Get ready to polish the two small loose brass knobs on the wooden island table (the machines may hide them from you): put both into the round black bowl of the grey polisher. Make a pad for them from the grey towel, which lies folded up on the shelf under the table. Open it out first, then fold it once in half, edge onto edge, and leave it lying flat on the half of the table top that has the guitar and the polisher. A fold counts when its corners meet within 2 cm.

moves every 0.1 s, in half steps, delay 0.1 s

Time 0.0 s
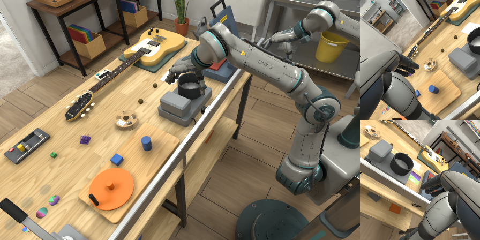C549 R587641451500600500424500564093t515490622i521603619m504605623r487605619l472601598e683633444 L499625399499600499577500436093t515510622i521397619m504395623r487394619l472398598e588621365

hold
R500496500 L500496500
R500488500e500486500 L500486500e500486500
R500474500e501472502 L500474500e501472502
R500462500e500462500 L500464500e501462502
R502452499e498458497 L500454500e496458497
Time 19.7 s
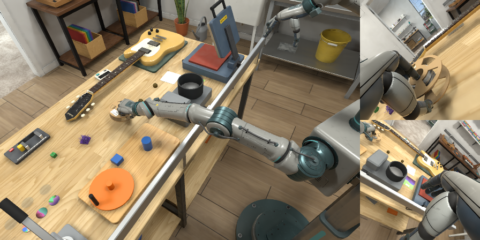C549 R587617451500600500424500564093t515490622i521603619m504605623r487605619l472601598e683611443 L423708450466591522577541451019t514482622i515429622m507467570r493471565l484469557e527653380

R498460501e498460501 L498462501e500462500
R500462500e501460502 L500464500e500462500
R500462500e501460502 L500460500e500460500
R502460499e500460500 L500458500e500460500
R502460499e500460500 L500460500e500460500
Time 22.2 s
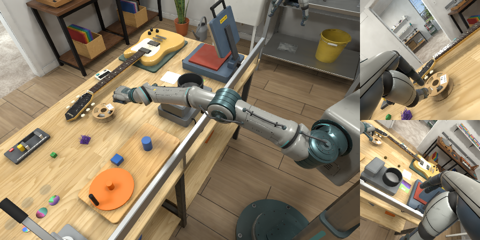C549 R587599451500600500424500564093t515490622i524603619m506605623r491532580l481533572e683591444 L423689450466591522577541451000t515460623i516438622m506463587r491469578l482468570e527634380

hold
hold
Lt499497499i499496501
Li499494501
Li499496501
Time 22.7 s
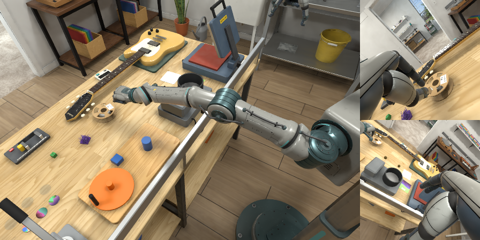C549 R587599451500600500424500564093t515490622i524603619m506605623r492532579l482532571e683591444 L423689450466591522577541451000t516459623i516439622m506463587r491469578l482468570e527634380

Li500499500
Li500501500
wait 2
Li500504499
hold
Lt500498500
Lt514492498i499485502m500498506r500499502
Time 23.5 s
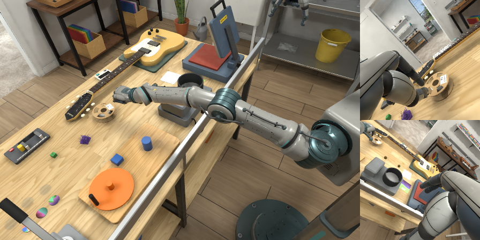C549 R587599451500600500424500564093t515490622i524603619m506605623r492532579l482532571e683591444 L423689450466591522577541451000t516459623i516440622m506463587r491469578l482468570e527634380

Lt535478489i500458498m498477528r498491518l499497508
Lt544465476i503436483m498424532r493449539l490477528
Lt532457464i510438470m499399506r492412526l482440527
Lt505456460i509461473r494405494l477423504
Lt494471472i508484485m501463481r497439477l487438484
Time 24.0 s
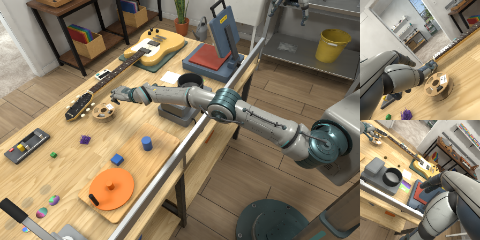C549 R587599451500600500424500564093t515490622i524603619m506605623r492532579l482532571e683591444 L423689450466591522577541451025t564426601i519377609m503394622r485422618l472443599e527634380

Li504495494m500488490l494469481
Lt495496497i502498498m500493493r500492492l501490490
R500502500 Lt497499500m500494494l502496496
R500510500e500510500 L500510500t498499501m500496495r500498498l502498498e500510500
R500522500e499524498 L500524500e500524500
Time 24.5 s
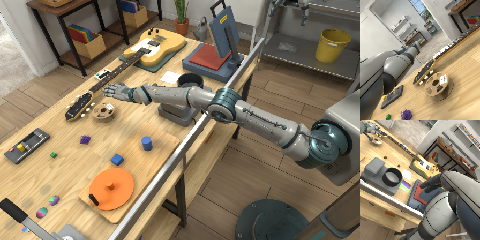C549 R587599451500600500424500564093t515490622i524603619m506605623r492532579l482532571e683592444 L423689450466591522577541451025t556396574i527360592m504352599r483359593l460381582e527634380

R500536500e500536500 L500538500m500499499e500538500
R498548501e502544503 L500548500r500500499l500500499e500544500
R498552501e502546503 L500552500r500501500e498548501
R501548502e503544501 L500548500e500546500
R502544499e503542501 L500542500e500544500
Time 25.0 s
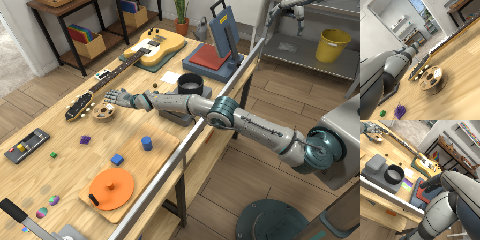C549 R587610451500600500424500564093t515490622i524603619m506605623r492532579l482532571e684601444 L423700450466591522577541451026t556396574i527360592m504350597r483359592l460379581e527644380

R502542499e500542500 L500542500e500544500
R500540500e497542499 L500540500r500500501e500542500
R498542501e497542499 L500542500e500542500
R498540501e499540498 L500538500r500499500e500540500
R500530500e497536495 L500530500e502536499
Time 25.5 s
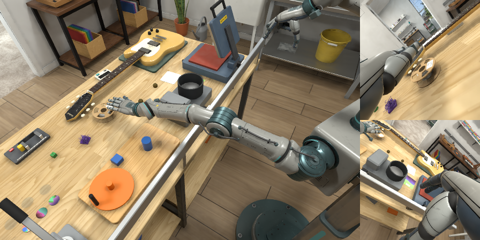C549 R587621451500600500424500564093t515490622i524603619m506605623r492532579l482532571e684613444 L423712450466591522577541451026t556396574i527360592m504350597r483359593l460379580e527656380

R502514499e495524496 L500516500
L500502500
Lr500499499
R500502500
hold
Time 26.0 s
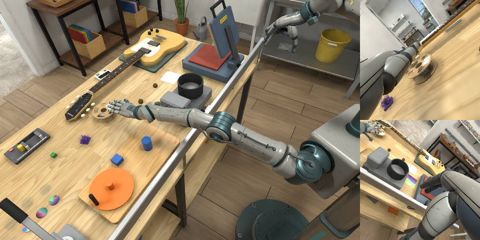C549 R588625451500600500424500564093t515490622i524603619m506605623r492532579l482532571e683618444 L423716450466591522577541451026t556396574i527360592m504350597r483358592l460379580e527660380

hold
L498512501
L497528502499498498500
L496540500498496497500
L495540503498496497500
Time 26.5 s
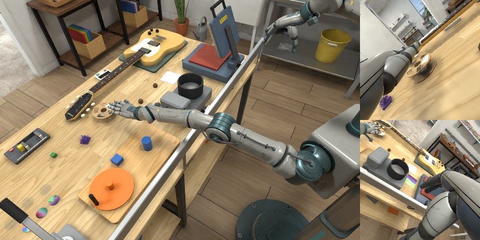C549 R588625451500600500424500564093t515490622i524603619m506605623r492532579l482532571e683618444 L423718450466592522578540451026t556396574i527360592m504350597r482358592l460379580e527663380

L495538503499496498500
L495538503499496498500
L497526502
hold
hold
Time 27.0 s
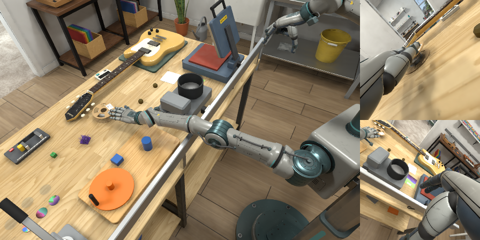C549 R587625451500600500424500564093t515490622i524603619m506605623r492532579l482532571e683618444 L422728450468593519580538454026t556396574i527360592m504350597r482358592l460379580e527675383

hold
hold
L530494513504506486500
L562486529508514473500
L575478536507518468500
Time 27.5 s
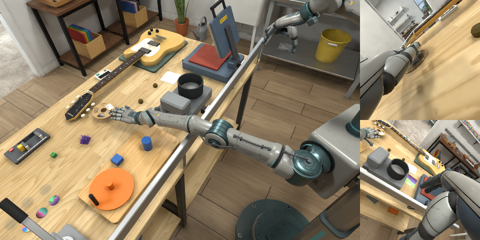C549 R587625451500600500424500564093t515490622i524603619m506605623r492532579l482532571e683618444 L424728451472594521581535453026t556396574i527360592m504350597r482358592l460379580e527671382

L576478538507520468500
L574484541508520470500
L566492543507516471500
L561496551506514474500
L556502555504512479500
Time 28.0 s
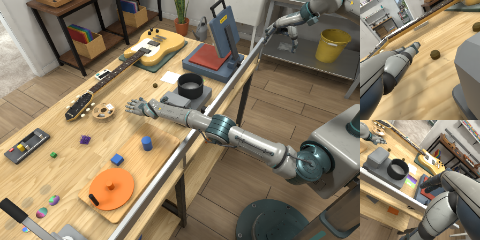C549 R587625451500600500424500564093t515490622i524603619m506605623r492532579l482532571e683618444 L445724462502595530579516441026t556396574i527360592m504350597r483358592l460379580e526662379

L550508552504510482500
L540514542501508486500
L522520522499504489500
L507522508496502493500
L500514500
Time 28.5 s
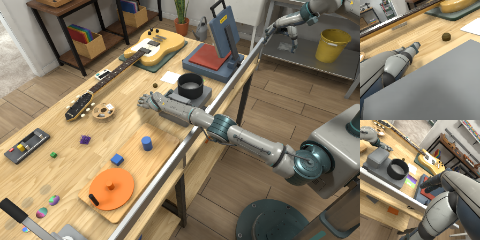C549 R588625451500600500424500564093t515490622i524603619m506605623r492532579l482532571e683618444 L457726474519593530576505435026t556396574i527360592m504350597r483358592l460379580e529670385

hold
hold
hold
L498498501501500502500
L497494502
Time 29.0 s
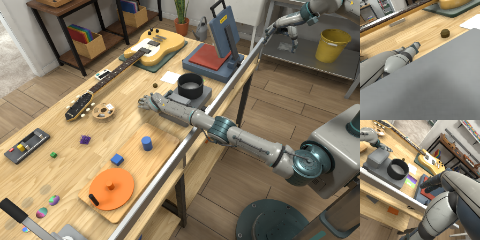C549 R588625451500600500424500564093t515490622i524603619m506605623r492532579l482532571e683618444 L457728474521593529576504435026t556396574i527360592m504350597r483358592l460379580e530673387

L495496503
L497500504
L499508503
L499508498499500498500
L497504483496498497500
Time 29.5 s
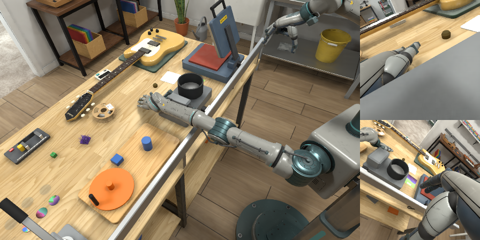C549 R587625451500600500424500564093t515490622i524603619m506605623r492532579l482532571e683618444 L456728474520594529576504435026t556396574i527360592m504350597r483358592l460379580e531677388

L492498470496498497500
L491494459495498496500
R499500498 L494496460494498497500
L496494461494496497500
L502494462495494496500
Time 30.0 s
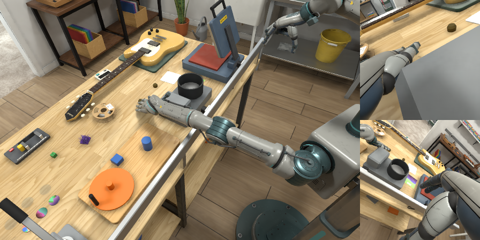C549 R587625451500600500423500564093t515490622i524603619m506605623r492532579l482532571e683618444 L455728467522594526577500436026t556396574i527360592m504350597r483358592l460379580e527668383

L508492461493490495500
L512492461492486493500
L518490462492484493500
L521492463492484493500
L524490466489486492500
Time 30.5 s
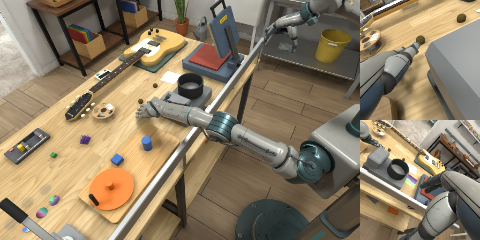C549 R587625451500600500424500564093t515490622i524603619m506605623r492532579l482532571e683618444 L458726455524594523584492446026t556396574i527360592m504350597r483358592l460379580e528650374

L527490471488490491500
L530488472490492490500
L529490474490494490500
L517492486
L506498494
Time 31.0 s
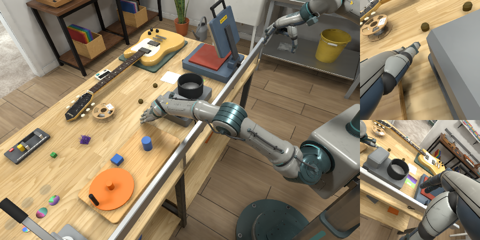C549 R587625451500600500424500564093t515490622i524603619m506605623r492532579l482532571e683618444 L465723447529594517587481455026t556396574i527360592m504350597r483358592l460379580e531642373

hold
L500502500
L497500504501500502500
L484498516510506510500
L468498532520512519500
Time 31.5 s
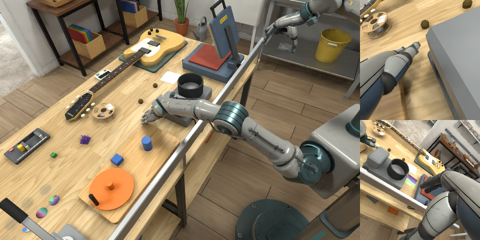C549 R587625451500600500424500564093t515490622i524603619m506605623r492532579l482532571e683618444 L465723447530594516587480455026t556396574i527360592m504350597r483358592l460379580e532641373

L463498539522514522500
L465500545522514522500
L475502553518516515500
L485506563511516508500
L493510573507514505500
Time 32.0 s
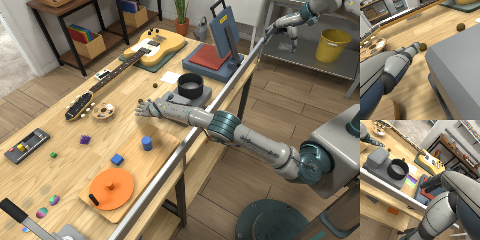C549 R587625451500600500424500564093t515490622i524603619m506605623r492532579l482532571e683618444 L457722459517594530581504442026t556396574i527360592m504350597r483358592l460379580e526651372

L500512573505514502500
L503520554502510499500
L501526527498506497500
L502524508495502496500
L505518497493500495500e519554526
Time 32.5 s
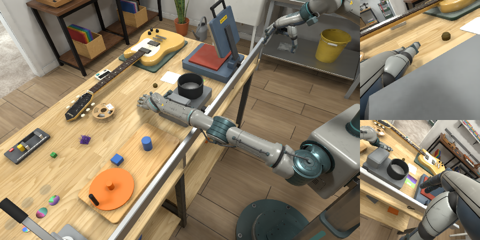C549 R587625451500600500424500564093t515490622i524603619m506605623r492532579l482532571e683618444 L456727474520593530574505433026t556396574i527360592m504350597r483358592l460379580e529674386

L504508495e511532515
Le506516506
Lm499503504
Lm499504505
Lm498504505
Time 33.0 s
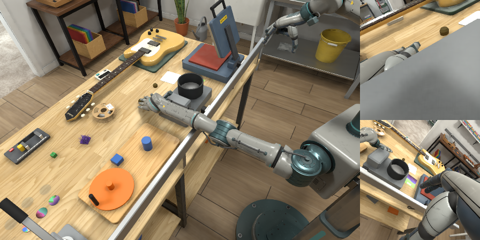C549 R588625451500600500424500564093t515490622i524603619m506605623r492532579l482532571e683618444 L457729473521594527575502433027t556396574i527360592m506348593r483358592l460379580e532682390

L499502494m498504505e489482492
L496502489496500497500m497505506e486462483
L496504484496498497500
L496504481m496505506
L497502479496498497500m496506507
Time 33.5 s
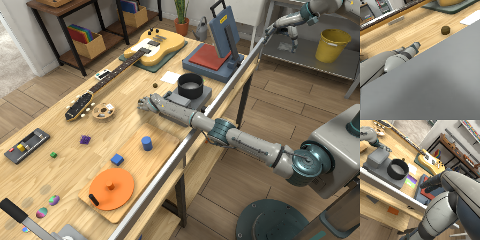C549 R588625451500600500424500564093t515490622i524603619m506605623r492532579l482532571e683618444 L456729472521594527575502434027t556396574i527360592m506349595r483358592l460379580e530676387

L497502479495498496500
L497504479m496506507
L499506478
L499506482496498497500
Lm495506507
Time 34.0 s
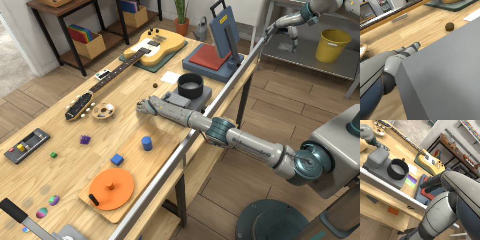C549 R588625451500600500424500564093t515490622i524603619m506605623r492532579l482532571e683618444 L455728466521594526575501434026t556396574i527360592m506350596r483358592l460379580e527668382

L501506497
hold
Lm495505505
L501506493497498495500
L500504479494494494500m495505505
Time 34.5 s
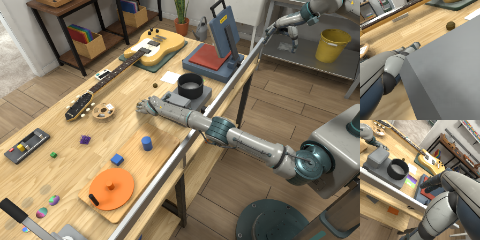C549 R588625451500600500424500564093t515490622i524603619m506605623r492532579l482532571e683618444 L455728466521594525576501434026t556396574i527360592m505350597r483358592l460379580e526667381

L498502469493490492500m495506507
L503500464493488492500
L507500464491488491500m496507507
L513500463490486490500m497506506
L519500464490484490500m497506507
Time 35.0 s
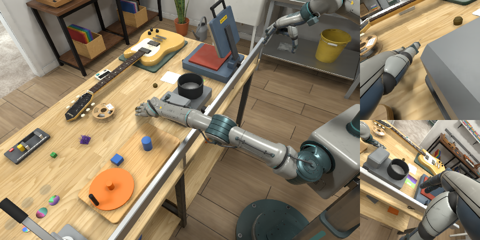C549 R588625451500600500423500564093t515490622i524603619m506605623r492532579l482532571e683618444 L456727459522595524580496441026t556396574i527360592m504350597r483358592l460379580e526658376

L523500464490484490500m497507507
L527498466490486490500m497507507
L529498470489488488500
L531498473488488486500m497507507
L532498475488490486500m497507508
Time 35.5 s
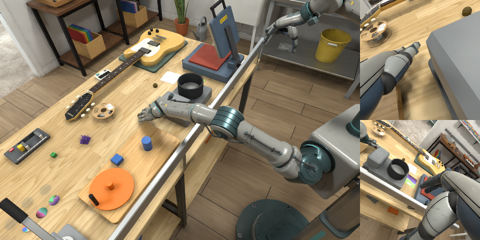C549 R588625451500600500424500564093t515490622i524603619m506605623r492532579l482532571e683618444 L462724450525595520587487452025t556396574i527360592m504351597r483358592l460379580e529645373

L528492477489494492500
L514476483492502502500
L500458491495508512500m498505505
L493448495496512518500m501498497
L494454494495510516500m503494494
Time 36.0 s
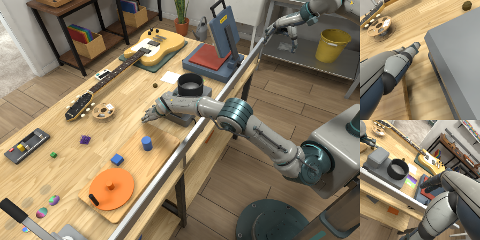C549 R587625451500600500424500564093t515490622i524603619m506605623r492532579l482532571e683618444 L466719445524596515588485455022t556396574i527360592m501357604r483358592l460379580e534636371

L498476497498506508500m503494494
hold
L498502501m501499498
hold
hold
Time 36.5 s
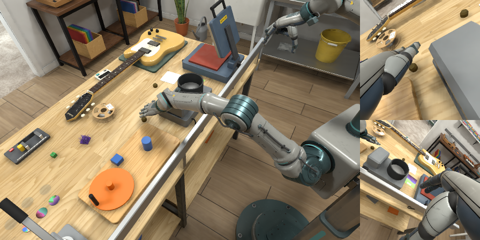C549 R587625451500600500424500564093t515490622i524603619m506605623r492532579l482532571e683618444 L465713445517598512587491451026t556396574i527360592m504351598r483358592l460379580e537632370

hold
Lt507505503i499503504m500503504
Lt521525516i495513513m499528521r500515514l500504504
Lt517554533i491521518m499577522r502556527l503527519
Lt490579544i491527519m501600493r507595505l513564516
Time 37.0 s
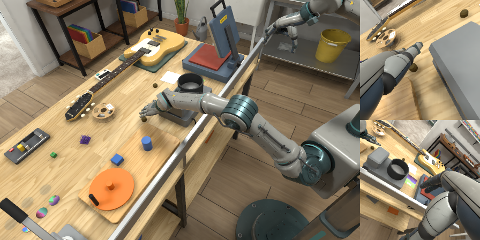C549 R587625451500600500424500564093t515490622i524603619m506605623r492532579l482532571e683618444 L465713445517598512587491451027t564403579i525364598m504358605r483361595l461380582e537632370

Lt453593536i494519512m503579469r508589475l519577492
Lt453584524i497513507r501554461l515559473
L508496502t461547502i499509504r501519474l512526473
Lt486514497m500503494r502505489l507505489
L496504500t493503497i500506502l502501495
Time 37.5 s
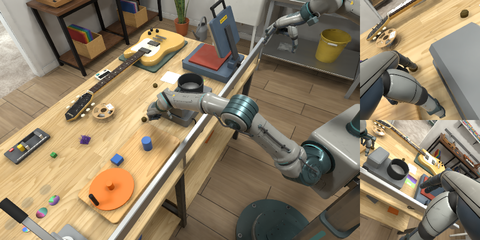C549 R588625451500600500424500564093t515490622i524603619m506605623r492532579l482532571e683618444 L466712445517598512587491451060t522503625i516393617m506462590r491467582l480467576e537632370

L480510505501498502500t497499498i500505502
L464516513504498503500t497495498i499507502
L455520518505498504500t499491499i499508502l501500499
L453522519505496504500t500497500i500502500r500500499
L453522519505496504500t501485501i501514503m500501497r500501497l501500497
